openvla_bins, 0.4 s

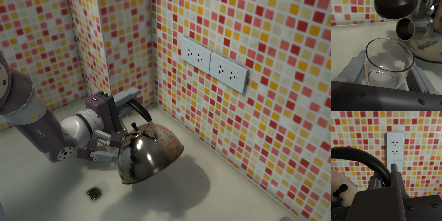R -79 -34 756, 69 -46 56, -14 -84 -52, 18. L -140 118 926, 96 20 19, 2 63 -78, 73. Camera 1567, -1 -78 -63

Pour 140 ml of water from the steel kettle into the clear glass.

127 127 128 126 130 128 0 128 128 128 128 128 128 177
